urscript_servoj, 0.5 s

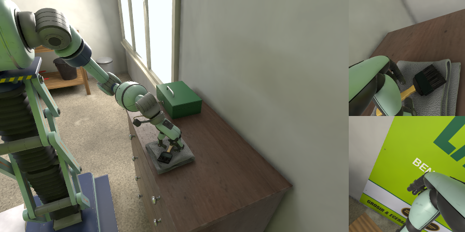R joints 124 7 -82 98 88 -98 90, 445 87 506, 0 0 -100, 100 0 0, 96, tips 15 -12 123, 21 106 124, 4 106 125, -13 107 122. L joints -28 24 34 119 15 -71 34, 309 546 21, -1 1 -100, -68 -73 0, 17, tips 17 -25 107, 17 -69 108, 6 -43 74, -10 -40 66. Torso joints 486. Camera 861 319 609, -75 33 -57, 39 92 2
servoj([2.1725, 0.1219, -1.4371, 1.7041, 1.5302, -1.7062, 1.5755]) # right
rq_move(0) # right
set_thumb([0.015, -0.012, 0.123]) # right
set_index([0.021, 0.106, 0.124]) # right
set_middle([0.004, 0.106, 0.125]) # right
set_ring([-0.013, 0.107, 0.122]) # right
servoj([-0.4953, 0.4136, 0.5898, 2.0847, 0.2585, -1.2408, 0.5862]) # left
rq_move(211) # left
set_thumb([0.017, -0.025, 0.107]) # left
set_index([0.017, -0.069, 0.108]) # left
set_middle([0.006, -0.043, 0.074]) # left
set_ring([-0.010, -0.040, 0.066]) # left
set_torso([0.486])

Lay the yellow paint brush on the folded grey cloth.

servoj([-0.4820, 0.4585, 0.6453, 2.1819, 0.3150, -1.3784, 0.5895]) # left
set_thumb([0.017, -0.025, 0.106]) # left
set_middle([0.006, -0.043, 0.073]) # left
